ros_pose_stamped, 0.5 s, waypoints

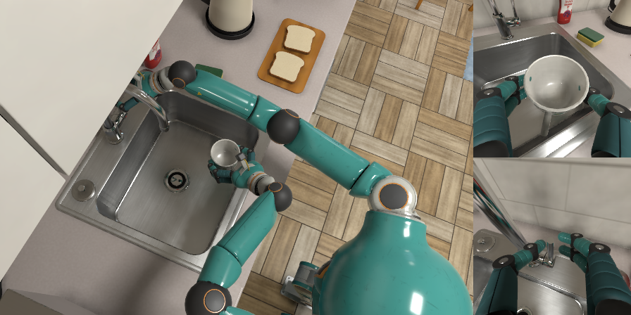R 870 -248 141, 78 29 -56, 35 -94 0, 19, tips 0 -18 145, 12 17 146, -12 18 146. L 518 -220 94, 73 -40 -55, -48 -88 -1, 74, tips 0 51 145, 12 -40 147, -12 -41 147. Camera 393 188 1102, 9 -39 -92, -92 -39 8
right_pose: {position: {x: 0.8697, y: -0.2479, z: 0.1407}, orientation: {x: -0.869, y: -0.157, z: -0.461, w: 0.083}}
right_gripper: {position: 0.0188}
right_thumb: {thumb_x: 0.0000, thumb_y: -0.0185, thumb_z: 0.1450}
right_index: {index_x: 0.0115, index_y: 0.0171, index_z: 0.1462}
right_middle: {middle_x: -0.0115, middle_y: 0.0177, middle_z: 0.1461}
left_pose: {position: {x: 0.5178, y: -0.2202, z: 0.0939}, orientation: {x: 0.853, y: -0.220, z: 0.460, w: 0.113}}
left_gripper: {position: 0.0740}
left_thumb: {thumb_x: 0.0000, thumb_y: 0.0507, thumb_z: 0.1453}
left_index: {index_x: 0.0115, index_y: -0.0399, index_z: 0.1465}
left_middle: {middle_x: -0.0115, middle_y: -0.0409, middle_z: 0.1465}

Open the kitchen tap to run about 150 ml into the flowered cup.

right_pose: {position: {x: 0.8697, y: -0.2477, z: 0.1407}, orientation: {x: -0.869, y: -0.157, z: -0.461, w: 0.083}}
right_gripper: {position: 0.0100}
right_thumb: {thumb_x: 0.0000, thumb_y: -0.0169, thumb_z: 0.1451}
right_index: {index_x: 0.0115, index_y: 0.0098, index_z: 0.1463}
right_middle: {middle_x: -0.0115, middle_y: 0.0104, middle_z: 0.1461}
left_pose: {position: {x: 0.6265, y: -0.1890, z: 0.0982}, orientation: {x: 0.870, y: -0.144, z: 0.466, w: 0.072}}
left_gripper: {position: 0.0596}
left_thumb: {thumb_x: 0.0000, thumb_y: 0.0308, thumb_z: 0.1438}
left_index: {index_x: 0.0115, index_y: -0.0237, index_z: 0.1445}
left_middle: {middle_x: -0.0115, middle_y: -0.0247, middle_z: 0.1445}
